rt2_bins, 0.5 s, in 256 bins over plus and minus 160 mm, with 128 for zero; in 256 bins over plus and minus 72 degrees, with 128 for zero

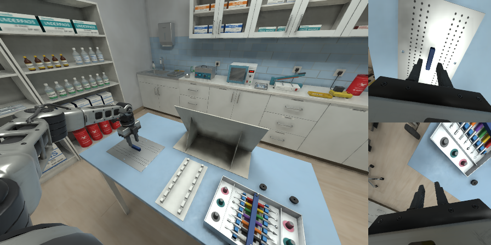R 333 -320 147, 0 0 -100, 67 74 0, 26. L 454 535 61, -1 0 -100, 100 -3 -1, 36. Base. Camera 119 41 539, 74 38 -55, 46 -89 0

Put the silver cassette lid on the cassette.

0 127 121 130 128 128 126 195 128 129 121 128 128 128 172 128 128 128
